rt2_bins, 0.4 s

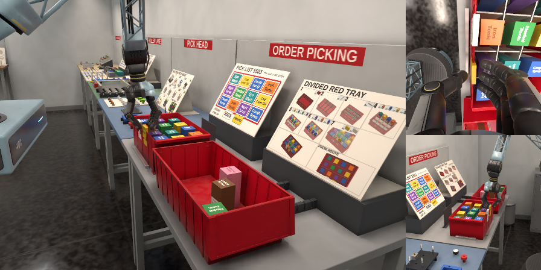R 481 450 167, 10 1 -100, 99 14 10, 23, tips 0 -24 176, 30 23 178, 0 23 178, -30 22 178. Base. Camera 380 -726 508, 27 91 -31, 96 -28 2

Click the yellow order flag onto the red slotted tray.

0 128 128 143 128 128 128 215 128 128 128 128 128 128 128 128 128 128 128 128 128 128 128
